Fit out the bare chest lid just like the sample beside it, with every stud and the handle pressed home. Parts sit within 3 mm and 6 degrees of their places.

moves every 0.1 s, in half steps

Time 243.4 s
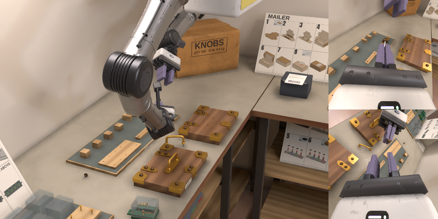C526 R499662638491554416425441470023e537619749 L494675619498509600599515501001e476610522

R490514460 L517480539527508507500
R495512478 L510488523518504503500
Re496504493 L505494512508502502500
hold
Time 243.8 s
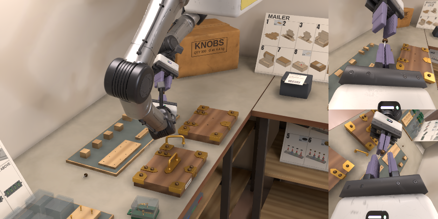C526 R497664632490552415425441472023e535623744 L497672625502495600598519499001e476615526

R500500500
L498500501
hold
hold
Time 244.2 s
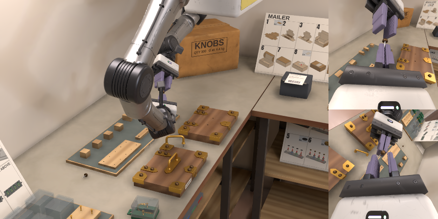C526 R497664632490552415425441472023e534623744 L496672626502495600598519499001e476615526

hold
R499502496
R498504491
R499508487501500502500
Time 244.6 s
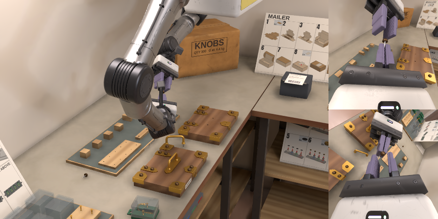C526 R497665630490552415425440472023e534623743 L496672626502495600598519499001e476615526

R498510485
R498510483
R498510485502500501500
R499506489
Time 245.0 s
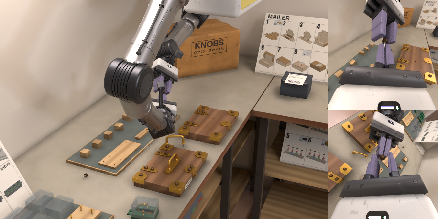C526 R497667627490553416425440471023e534626740 L496672626502495600598519499001e476615526

R500504494
hold
hold
R500500500500500500484
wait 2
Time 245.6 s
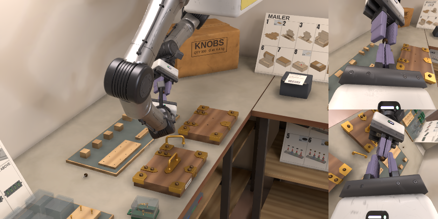C526 R497667627490553416425440471023e534626739 L496672626502495600598519499001e476615526

hold
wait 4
L500500500500500500514
L500500500500500500508
hold
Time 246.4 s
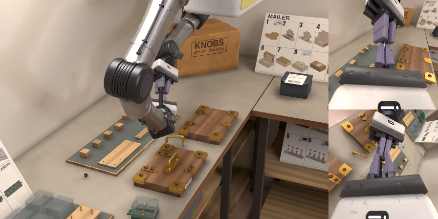C526 R497667627490553416425440471011e534626739 L496672626502495600598519499001e476615526

hold
hold
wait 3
L500500494
L500502485
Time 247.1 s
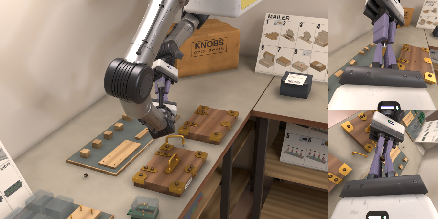C526 R497667627490553416425440471011e534626739 L496672625502495600598519499009e476615526

R501498504 L499504473496502501500
R506498510502500501500 L496504466491502504500
R516502517506502500500 L494506467481506508500
R532510521515502498500 L493508471473510509500
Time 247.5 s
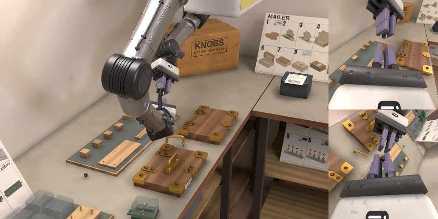C526 R498667629489555417425441470011e536626740 L495673619504502600598521495009e475610523

R548526523524502496500e538512506 L491508473466510512500
R561540520530502495500 L490508475464510511500
R568546518535502495500 L492510475464512511500
R571546521535502493500 L490510477463512513500
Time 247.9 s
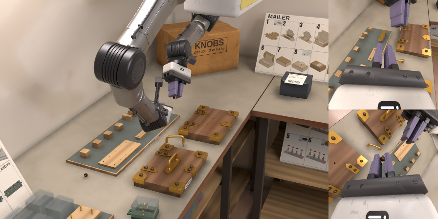C526 R510674633490571431423450460011e546630740 L494674614511528595595526481009e472601517

R567544520535502495500 L488508476463512513500
R568544518536502495500 L488508476462512513500
R570544516536502495500e532518479 L488510474463512513500
R572544517535502495500 L491510473463512513500
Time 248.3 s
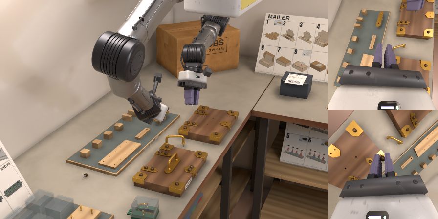C526 R525684637493587451421466450011e555635736 L491676608515554583589528465009e472594513

R572540519535502495500 L488510474464512511500
R575540520537502493500 L491508473462512511500
R573540521537502493500e530518473 L487508472463510513500
R573540523535502495500e527516474 L485508469463510515500
